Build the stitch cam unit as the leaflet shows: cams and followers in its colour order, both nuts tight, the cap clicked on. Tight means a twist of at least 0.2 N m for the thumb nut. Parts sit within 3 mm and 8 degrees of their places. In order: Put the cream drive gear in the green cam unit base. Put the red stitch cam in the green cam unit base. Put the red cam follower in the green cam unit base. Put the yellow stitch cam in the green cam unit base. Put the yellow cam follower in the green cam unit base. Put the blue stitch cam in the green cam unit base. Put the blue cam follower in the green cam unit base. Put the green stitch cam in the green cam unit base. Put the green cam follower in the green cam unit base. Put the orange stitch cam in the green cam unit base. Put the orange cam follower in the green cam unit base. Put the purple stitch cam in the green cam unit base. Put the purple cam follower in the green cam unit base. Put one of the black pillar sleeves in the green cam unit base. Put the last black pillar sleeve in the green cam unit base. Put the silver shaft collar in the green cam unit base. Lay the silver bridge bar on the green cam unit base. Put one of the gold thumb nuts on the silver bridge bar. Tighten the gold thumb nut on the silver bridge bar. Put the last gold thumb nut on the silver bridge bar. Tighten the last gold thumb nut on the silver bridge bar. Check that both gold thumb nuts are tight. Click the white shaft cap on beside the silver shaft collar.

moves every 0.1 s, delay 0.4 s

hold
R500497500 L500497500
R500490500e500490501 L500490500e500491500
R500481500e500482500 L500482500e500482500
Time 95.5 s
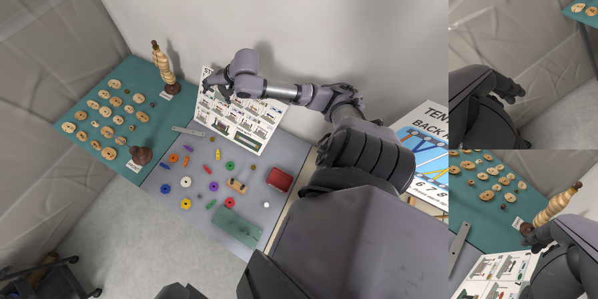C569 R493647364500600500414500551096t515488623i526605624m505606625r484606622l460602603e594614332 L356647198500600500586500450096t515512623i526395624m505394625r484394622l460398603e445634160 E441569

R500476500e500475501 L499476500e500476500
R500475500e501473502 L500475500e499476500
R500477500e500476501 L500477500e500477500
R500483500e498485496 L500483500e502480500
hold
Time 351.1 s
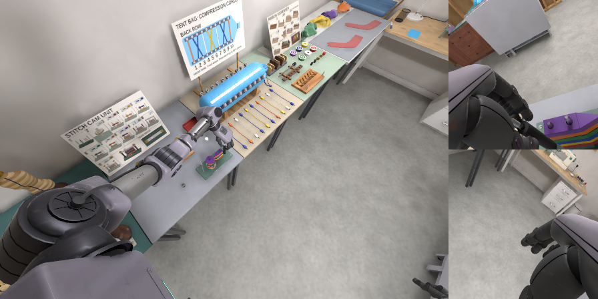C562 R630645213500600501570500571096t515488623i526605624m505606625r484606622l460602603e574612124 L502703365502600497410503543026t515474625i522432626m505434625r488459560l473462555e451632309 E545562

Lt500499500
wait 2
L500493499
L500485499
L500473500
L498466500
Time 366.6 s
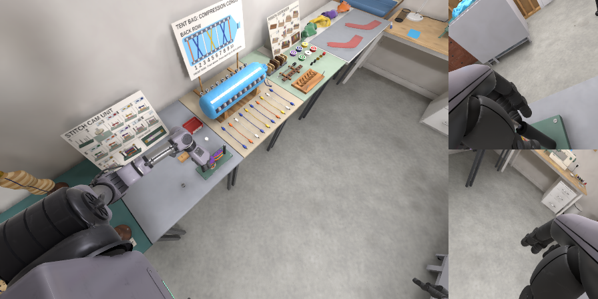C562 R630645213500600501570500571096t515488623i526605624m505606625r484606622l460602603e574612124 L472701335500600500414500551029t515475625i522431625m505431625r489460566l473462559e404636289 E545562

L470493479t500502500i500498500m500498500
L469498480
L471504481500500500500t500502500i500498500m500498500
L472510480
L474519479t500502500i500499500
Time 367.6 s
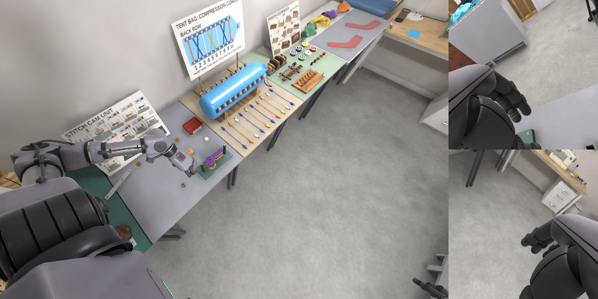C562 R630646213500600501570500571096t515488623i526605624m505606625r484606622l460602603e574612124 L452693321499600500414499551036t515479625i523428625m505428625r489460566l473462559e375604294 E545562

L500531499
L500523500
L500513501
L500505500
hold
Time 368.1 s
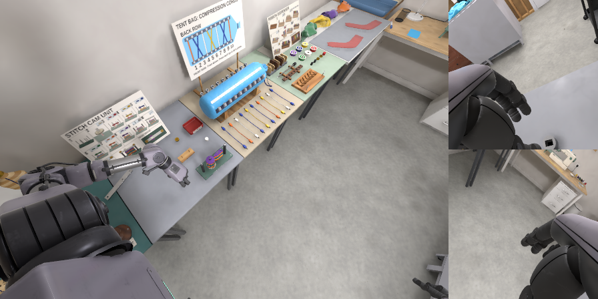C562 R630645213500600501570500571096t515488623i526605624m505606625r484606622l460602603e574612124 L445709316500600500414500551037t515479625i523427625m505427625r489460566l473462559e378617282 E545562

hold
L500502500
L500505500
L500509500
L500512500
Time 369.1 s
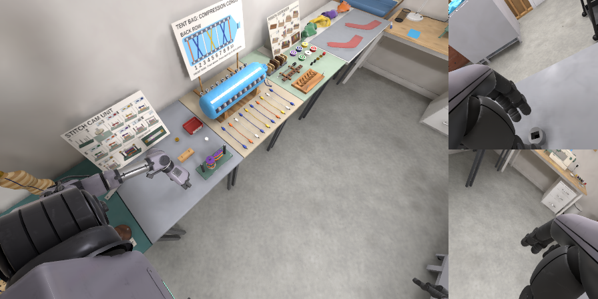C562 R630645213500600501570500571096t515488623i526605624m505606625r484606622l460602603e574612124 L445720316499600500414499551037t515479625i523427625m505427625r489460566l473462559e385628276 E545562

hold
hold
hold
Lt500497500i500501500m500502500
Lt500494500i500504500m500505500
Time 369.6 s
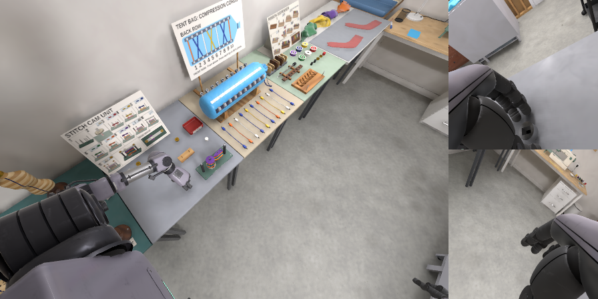C562 R630645213500600501570500571096t515488623i526605624m505606625r484606622l460602603e574612124 L445724316499600500414499551037t515479625i523427625m505427625r489460566l473462559e388631275 E545562

hold
Lt500495500i500504500m500505500
Lt500495500i500504500m500505500
Li500504500m500505500
Lt500496500i500504500m500505500
Lt500495500i500504500m500505500
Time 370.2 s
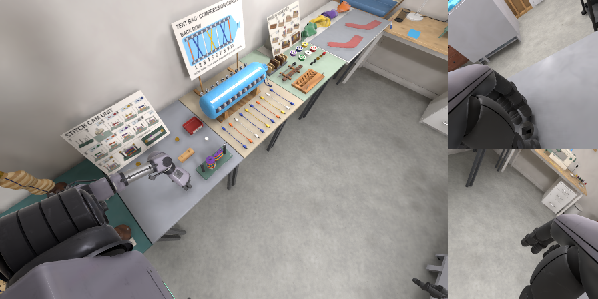C562 R630645213500600501570500571096t515488623i526605624m505606625r484606622l460602603e574612124 L445724316499600500414499551027t515473625i522431625m505432625r489460566l473462559e388631275 E545562

Lt500497500i500504500m500502500
Lt500500499i500504500m500500499
Lt500496499i500501500m500502499
Lt501491497i500502499m500505498r500500499l500500499
Lt501488498r500500497l500500497
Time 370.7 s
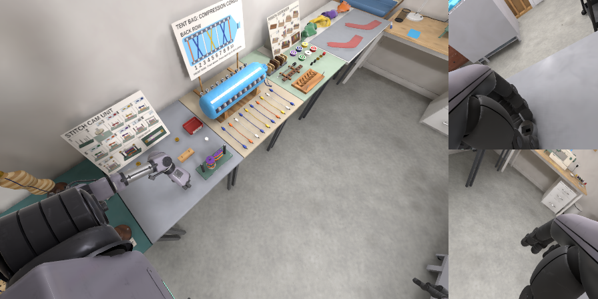C562 R630645213500600501570500571096t515488623i526605624m505606625r484606622l460602603e574612124 L445724316499600500414499551017t515469625i522436625m505438626r489460566l473462559e388631275 E545562

Lt501490498i500503499
Lr500500497l500500498
Li500504499m500505498r500500497l500500498
Ll500500498
Lm500506498r500500497l500500498
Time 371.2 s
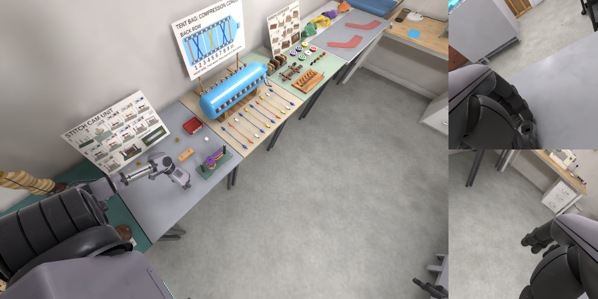C562 R630645213500600501570500571096t515488623i526605624m505606625r484606622l460602603e574612124 L445724316499600500414499551016t515468625i522437625m505438625r489460563l473462557e388631275 E545562

Lt501491497l500499498
Lt501490497r500499497l500499498
Ll500499498
L500499500i500505499l500499498
L500496500r500499499
L500493500l500499499
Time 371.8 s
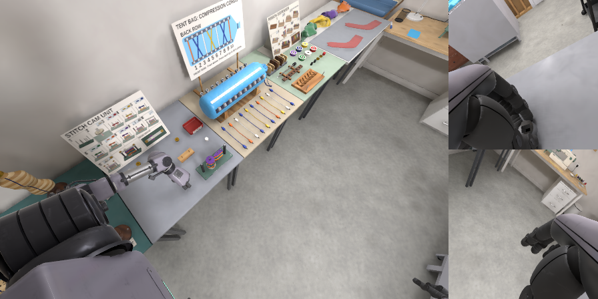C562 R630645213500600501570500571096t515488623i526605624m505606625r484606622l460602603e574612124 L445724316499600500414499551015t515468625i522437625m505438625r489460559l473461553e388631275 E545562

L500490500t500489497r500499499
L500489500
L500489499
L499490500
L500494500
hold
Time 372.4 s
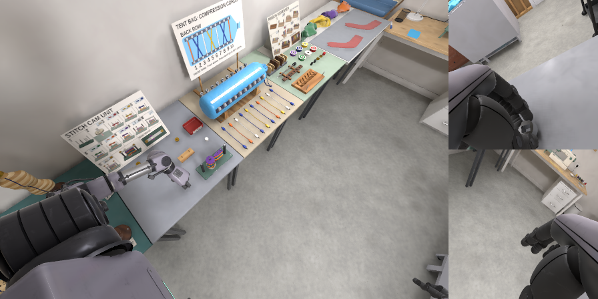C562 R630645213500600501570500571096t515488623i526605624m505606625r484606622l460602603e574612124 L445721316499600500414499551015t515468624i522437625m505438625r488458556l472460551e386629276 E545562

hold
Lt502489497i500505498m500507498r500499500
L500498500
L502492502
L505483504
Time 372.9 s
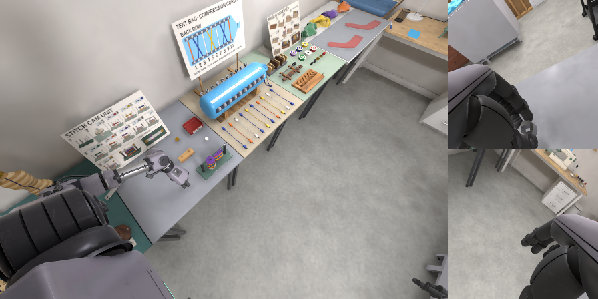C562 R630645213500600501570500571096t515488623i526605624m505606625r484606622l460602603e574612124 L445718315499600500414499551015t514468624i522437625m505438626r488458556l472460551e383626277 E545562

L508473507500499500500
L510466509
L511462509
L511463508
L510467507
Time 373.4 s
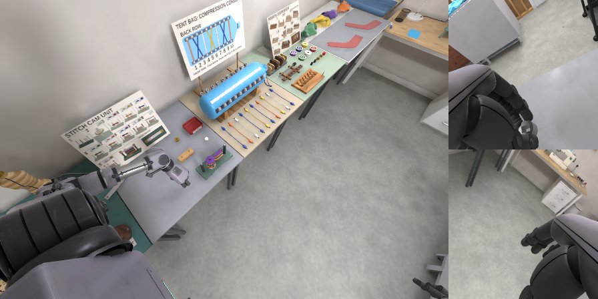C562 R630645213500600501570500571096t515488623i526605624m505606625r484606622l460602603e574612124 L446714316499600500414499551015t515468625i522437625m505438626r488457556l472460551e382624279 E545562

L511469509
L515476512
L519482516
L522488518
L523491518
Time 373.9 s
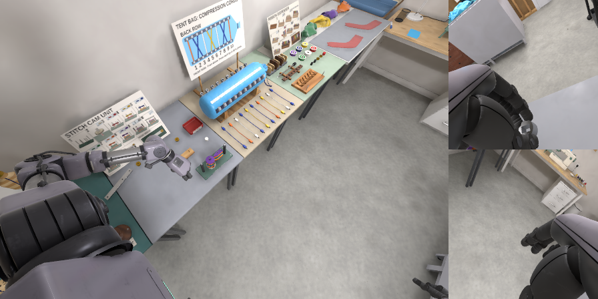C562 R630645213500600501570500571096t515488623i526605624m505606625r484606622l460602603e574612124 L452695321499600500413499550015t515468625i522437625m505438626r488457556l472460551e376605294 E545562

L522495518
L522498517
L522500518
L523500519
L523500519
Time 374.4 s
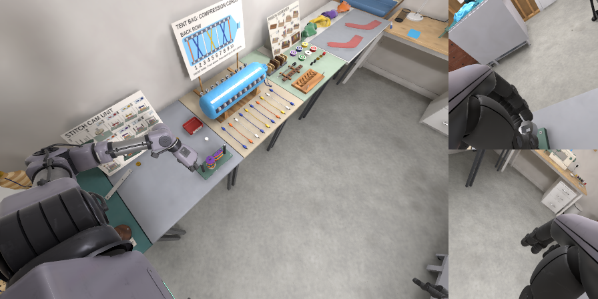C562 R630645213500600501570500571096t515488623i526605624m505606625r484606622l460602603e574612124 L461687328499600500413499550015t515468625i522437625m505438626r488457556l472460551e382612296 E545562

L524500520
L524501520
L524501520
L516506514
L507510507
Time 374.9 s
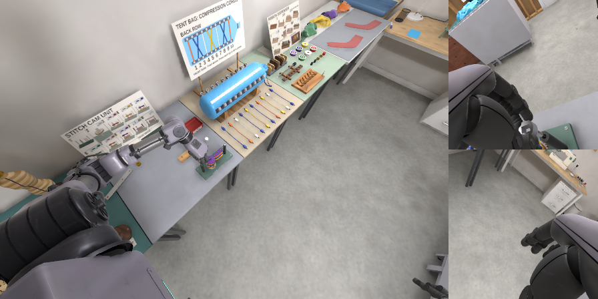C562 R630645213500600500570500571096t515488623i526605624m505606625r484606622l460602603e574612124 L472687338499600500413500550015t515468625i522437625m505438626r488457556l472460551e398628295 E545562

L501511502
L501508501
hold
L500501500
hold
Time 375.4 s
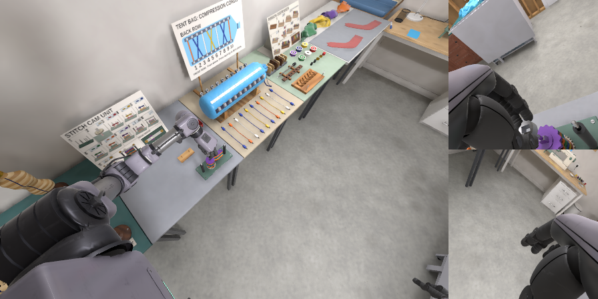C562 R630645213500600500570500571096t515488623i526605624m505606625r484606622l460602603e574612124 L481689345499600500413500550015t515468625i522437625m505438626r488457556l472460551e414636297 E545562

Lt500489497m500507497
hold
L500501499502499498500
L501502498504499496500
L500505498
L500506499502500498500
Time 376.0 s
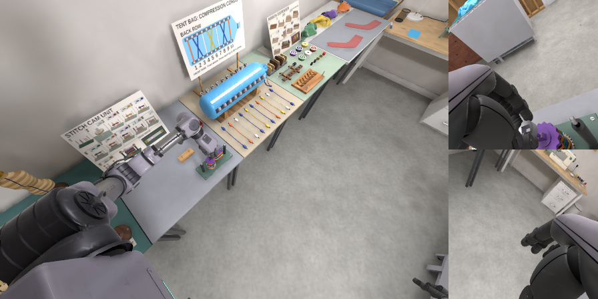C562 R630645213500600501570500571096t515488623i526605624m505606625r484606622l460602603e574612124 L482691346499600500413499550015t515468625i522438625m505438626r488457556l472460551e415637296 E545562

L500506500
L500507500
L500508500
L500508500
L500507501
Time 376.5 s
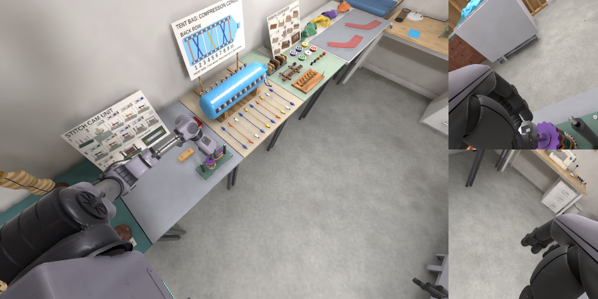C562 R630645213500600501570500571096t515488623i526605624m505606625r484606622l460602603e574612124 L482693345503600504413501549015t515468625i522438625m505438626r488457556l472460551e413637294 E545562

L501507501
hold
hold
hold
hold
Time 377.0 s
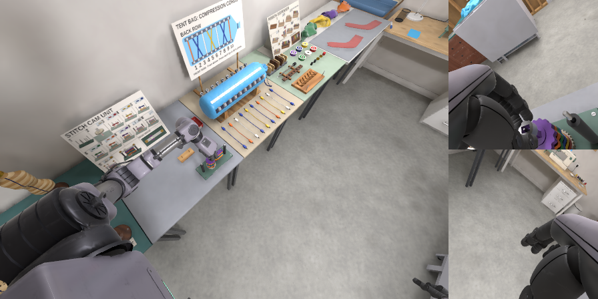C562 R630645213500600501570500571096t515488623i526605624m505606625r484606622l460602603e574612124 L482697345503600504413501549015t515468625i522438625m505438626r488457556l472460551e414638293 E545562

L499502500
L499503500501499499500
L500504500
L500504500
L501504500
L500504500
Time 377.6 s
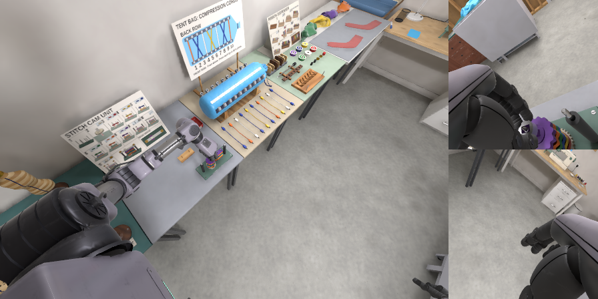C562 R630645213500600501570500571096t515488623i526605624m505606625r484606622l460602603e574612124 L482698346503600504413501549015t515468625i522438625m505438626r488457556l472460551e415639293 E545562

L499504500
L499504500
L500503500
hold
hold
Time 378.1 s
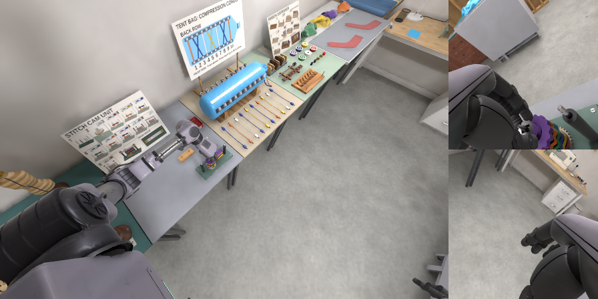C562 R630645213500600501570500571096t515488623i526605624m505606625r484606622l460602603e574612124 L482700345504600505413501548015t515468625i522438625m505438626r488457556l472460551e415639292 E545562

hold
Lt501494498i500502499m500504498
Lt500501500i500501500m500501500
Li500499500m500499500
hold
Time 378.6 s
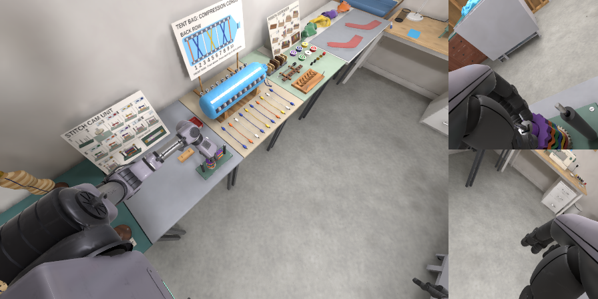C562 R630645213500600501570500571096t515488623i526605624m505606625r484606622l460602603e574612124 L482701345504600505412501548015t515468625i522438625m505438626r488457556l472460551e416639292 E545562

Lt500501500i500499500m500499500
Li500499500m500499500
Lt500505500i500495500m500495500
Lt500508500i501491500m500490499r500502504l500501504
Lm500492499r500503507l501503505
Li500496501m500496500l501502506
Li500500501r500501505l500501505
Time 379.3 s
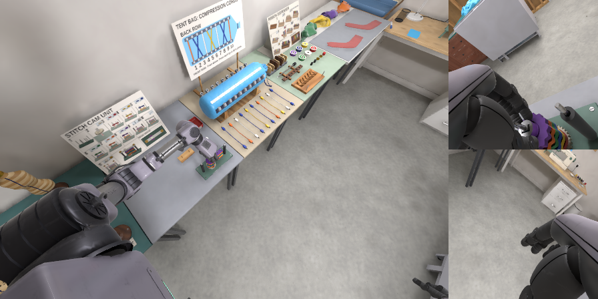C562 R630645213500600501570500571096t515488623i526605624m505606625r484606622l460602603e574612124 L482701345504600505412501548019t515470625i522436625m505436626r488457556l472460551e416639292 E545562

Li500501500m500501500r500500504
Ll500500502
hold
hold
hold
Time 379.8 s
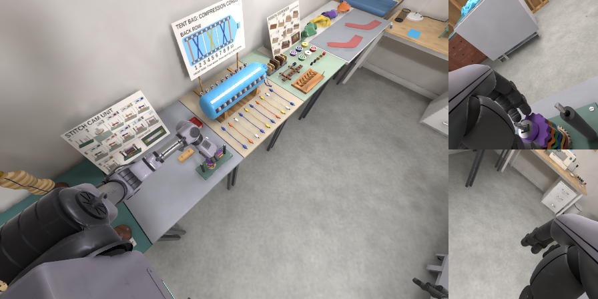C562 R630645213500600501570500571096t515488623i526605624m505606625r484606622l460602603e574612124 L482701345504600505412501548035t515478625i523427626m505427626r489460563l473462557e416639292 E545562

L500490500499500501500
L500479501498500502500
L499469502496499503500
L496466500495498504500
L493475500497492503500
L491487499499486501500
